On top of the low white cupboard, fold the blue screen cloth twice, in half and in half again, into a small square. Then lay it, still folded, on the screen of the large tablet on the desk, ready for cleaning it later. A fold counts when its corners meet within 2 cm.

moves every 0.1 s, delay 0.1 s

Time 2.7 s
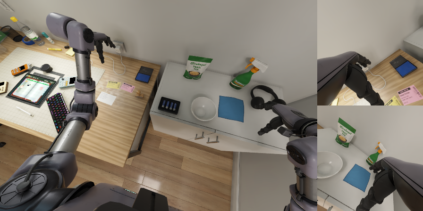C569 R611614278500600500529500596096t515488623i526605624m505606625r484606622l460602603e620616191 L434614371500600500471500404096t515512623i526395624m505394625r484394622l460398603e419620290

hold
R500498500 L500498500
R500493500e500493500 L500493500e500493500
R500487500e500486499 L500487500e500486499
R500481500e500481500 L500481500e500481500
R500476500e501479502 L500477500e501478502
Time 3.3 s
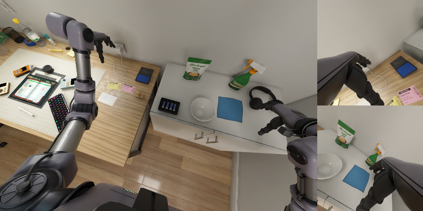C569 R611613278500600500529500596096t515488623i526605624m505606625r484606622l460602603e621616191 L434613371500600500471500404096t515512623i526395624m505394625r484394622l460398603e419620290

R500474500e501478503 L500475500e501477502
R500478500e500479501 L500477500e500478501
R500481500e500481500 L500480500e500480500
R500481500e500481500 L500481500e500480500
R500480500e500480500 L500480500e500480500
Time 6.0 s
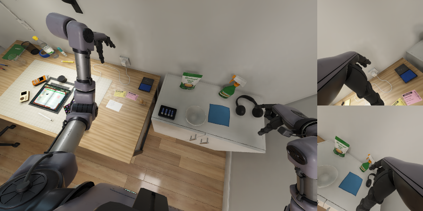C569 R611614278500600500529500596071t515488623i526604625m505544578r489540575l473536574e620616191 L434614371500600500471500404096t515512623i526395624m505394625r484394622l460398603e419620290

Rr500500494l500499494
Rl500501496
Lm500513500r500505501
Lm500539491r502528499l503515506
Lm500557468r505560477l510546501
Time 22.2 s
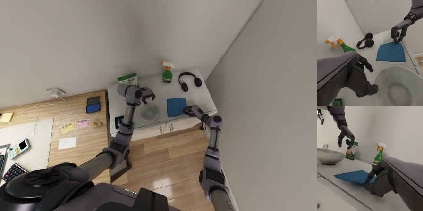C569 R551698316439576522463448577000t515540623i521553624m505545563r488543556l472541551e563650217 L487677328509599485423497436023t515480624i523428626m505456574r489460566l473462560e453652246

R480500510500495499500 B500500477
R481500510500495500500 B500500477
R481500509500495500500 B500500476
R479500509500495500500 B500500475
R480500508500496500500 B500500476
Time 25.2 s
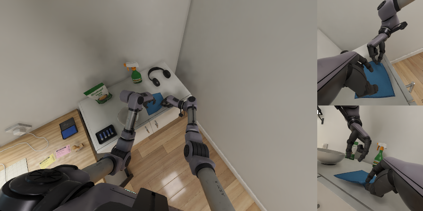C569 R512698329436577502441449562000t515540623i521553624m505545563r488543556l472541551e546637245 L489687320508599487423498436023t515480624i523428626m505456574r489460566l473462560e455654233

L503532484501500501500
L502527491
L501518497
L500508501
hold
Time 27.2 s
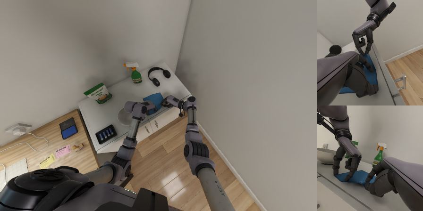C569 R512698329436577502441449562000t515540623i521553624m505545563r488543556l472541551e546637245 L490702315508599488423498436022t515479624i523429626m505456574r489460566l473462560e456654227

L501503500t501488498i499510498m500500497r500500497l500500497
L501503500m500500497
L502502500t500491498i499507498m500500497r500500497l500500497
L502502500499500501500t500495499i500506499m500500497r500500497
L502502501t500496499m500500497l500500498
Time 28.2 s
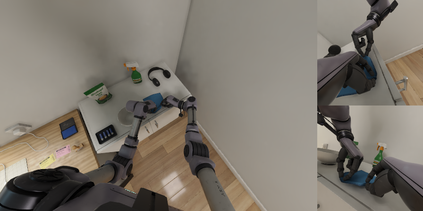C569 R511698329436577502441449562000t515540623i521553624m505545563r488543556l472541551e546637245 L492702316507599487423497436000t516463622i521443623m505456564r488459557l473461552e458654229

L501503500m500499498r500499498
L501503500t500497500i500502500l500499499
Lt500497500i500502500r500499499l500499499
Li500502500
Lt500497499i500503499r500499500
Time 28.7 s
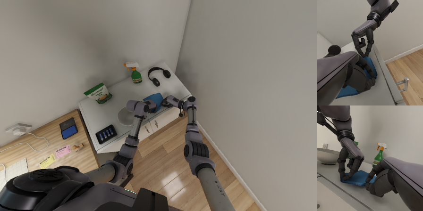C569 R511698329436577502441449562000t515540623i521553624m505545563r488543556l472541551e546637245 L492702316507599487423497436000t516460622i521446623m505455563r488457556l472460551e458654229

Lt500497499i500503499
hold
L499502499
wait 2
R500498500 L499492499500503499500
R500495500 L499481499500506497500
R499489500 L499477501500507495500t500499500i500502500
R499484500 L500479501500507495500i500501500
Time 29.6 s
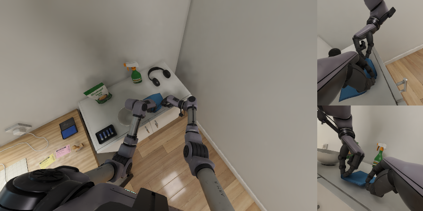C569 R511694329436577502441449562000t515540623i521553624m505545563r488543556l472541551e545638243 L492695316510599487418501442000t516460622i521446623m505455563r488457556l472460551e456654231

R500489500 L499488500500505497500t500498500i500502499
Lt500498500i500501499
L501500500t500501501i500498501m500500501r500501501l500500501
R500499500 Lm500501503r500501503l500501502
Li500499501l500501503
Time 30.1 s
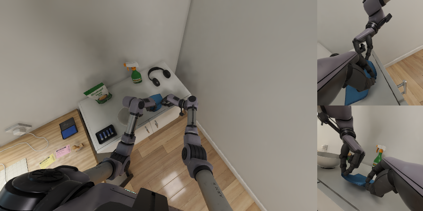C569 R512693329436577502441449562000t515540623i521553624m505545563r488543556l472541551e544640242 L492693316512598486417502445000t516461623i521445624m505455564r488458557l472460552e454654233

Li500501500m500501503r500501503
Lt500499500i500502500
Lt499502501i500498501m500500508r500502507l500502506
Lt499499501i500501501m500500508
Li500502501
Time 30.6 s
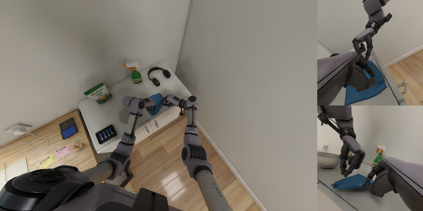C569 R511692329436577502441449562000t515540623i521553624m505545563r488543556l472541551e544640242 L492693316512598486417502445000t515462624i521444625m505457572r489460564l473463558e454654233

Lt500497500i500504500r500500502
R500501500 L500500499499499500500t500504500i500496500
R500505500 L500500498498497500500t500508500i501491500
R500508500 L500500497498496500500t500512500i501488500
R500508500 L500500496498496501500t500512500i501488500
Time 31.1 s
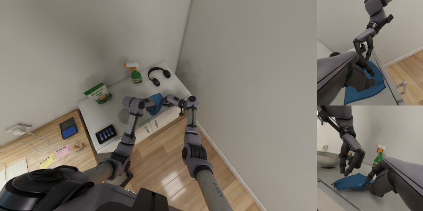C569 R511694329436577502441449562000t515540623i521553624m505545563r488543556l472541551e545639243 L492693315512598485419501442004t515467624i522439625m505456574r489460566l473463559e454654232

R500508500 L501500495497496501500t500511500i501490500
R500507500 L501500496497496501500t500507500
R500506501 L500499497497496501500
R500506501 L500499497498497500500
R500504500 L501500498499498500500
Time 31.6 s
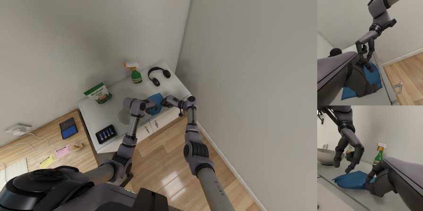C569 R511698329436577502441449562000t515540623i521553624m505545563r488543556l472541551e547637245 L492693313512597481423497436020t515478624i523429625m505456574r489460566l473463559e456654230

hold
R500501500 L500500499
hold
hold
hold
L498507498t500497500i500502500
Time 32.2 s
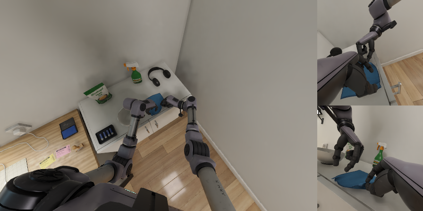C569 R511699329436577502441449562000t515540623i521553624m505545563r488543556l472541551e547636246 L492693313512597481424497436020t515478624i523429625m505456574r489460566l473463559e457654229

L496514497t500495500i499504500
L496516496500501501500t500499500i500501500
L498516497t501495499i500504499m500500499r500500499l500500499
L500512500500500500500t500500501i500501500m500500499r500499500l500499500
L500509500t500499500i500502500r500500499
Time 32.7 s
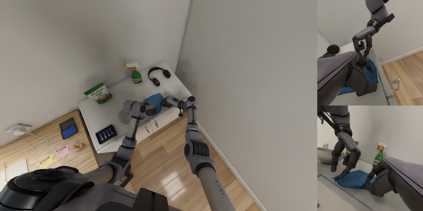C569 R511699329436577502441449562000t515540623i521553624m505545563r488543556l472541551e547636246 L491700311511597480423496436014t515474624i522433625m505456574r489460566l473463559e455654228

Lt500496499i499505499m500500499r500500499l500500499
Lt500499500i500500501m500500501r500501500l500500501
Lt500498500i500501500m500500501r500500501
Lt500502501i500498501l500500501
hold
L500501500
L500502500
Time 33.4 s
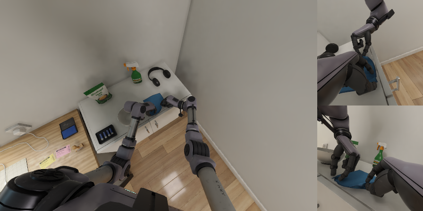C569 R511699329436577502441449562000t515540623i521553624m505545563r488543556l472541551e547636246 L491701311511597480423496436012t515473625i522434626m505456574r489460566l473462560e455654228

hold
L499501500
L499502500
hold
Li500499500
Lt500498500i500501500
L500501500
L501501500t500497500i500502500
L502501501499500501500t500497499i500503499
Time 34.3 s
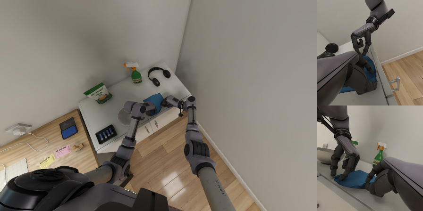C569 R511699329436577502441449562000t515540623i521553624m505545563r488543556l472541551e547636246 L491702312511597481423496436011t515472625i522435626m505456574r489460566l473462560e454654228

Lt500493498i499507498m500500498r500500498l500500499
L501502501t500489497i499510497m500500497r500500497l500500497
L501501501t500494499i499505499m500500497
Lt501496499i500503499m500500497r500500497
L502501501m500500497r500500497l500500498
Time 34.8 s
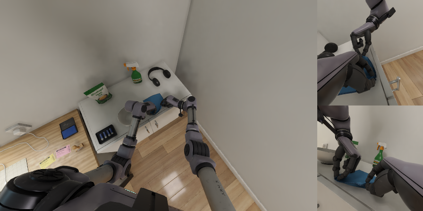C569 R511699329436577502441449562000t515540623i521553624m505545563r488543556l472541551e547636246 L492702312511597480423495436000t515462622i521444623m505456571r489460563l473462557e455654229

Lt500502501i500498501m500500497l500500498
L501501501m500500497r500499497l500500498
L501502500i500498501l500499498
Lt499499500i500501500m500500498
L500502499t500497499i500503499r500499499
Lt500496499i500504499m500499498r500499499l500499499
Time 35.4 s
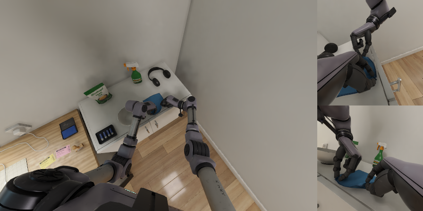C569 R511699329436577502441449562000t515540623i521553624m505545563r488543556l472541551e547636246 L492702313511597480423495436000t516463623i521443624m505456567r488459559l473461554e456654229

L500501499t500495499i500504499m500499498r500499498l500499498
Lt500495499i500503499m500499498r500499498
Lt500496499i500503499m500500498l500499498
Lt500496499
Lr500500499
L500502500
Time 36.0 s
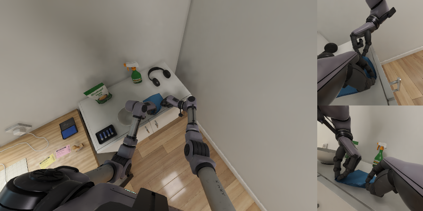C569 R511699329436577502441449562000t515540623i521553624m505545563r488543556l472541551e547637246 L492702312511597480423495436000t516460623i521446623m505455563r488457556l472460551e456654229

Li500504499
hold
L500501500
Lt500495499
L500501499
hold
Li500505498
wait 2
R500499500 L500498500
R500497500 L500494500
R500495500 L500490500500502499500t500497499i500503499
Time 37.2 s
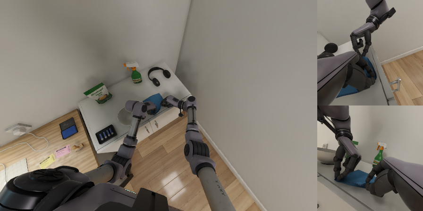C569 R511698329436577502441449562000t515540623i521553624m505545563r488543556l472541551e546637245 L492701312511597480423495436000t516460623i521446624m505455563r488457556l472460551e456654229

R500493500500500501500 L500488500501504498500t500499500i500501500r500500501
R500492500 L500487500502505498500t500501500i500500501m500500502r500501502l500501502
R500491499 L500486500502504498500m500500503r500501503
R500491499 L500487500502504497500t500499500l500501503
R500493500 L499491500502504497500m500501502r500501502
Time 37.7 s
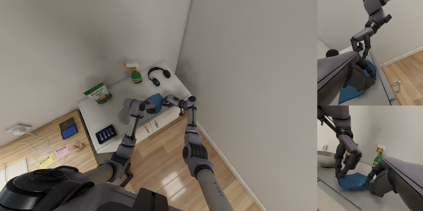C569 R511694329435576502441448562000t515540623i521553624m505545563r488543556l472541551e545639242 L492694312513597482418500442000t515461623i521446625m505455566r488458558l472461553e454654230

L500495500i500501499
Lm500500501
L500500500500501500500m500500501
Li500502500
hold
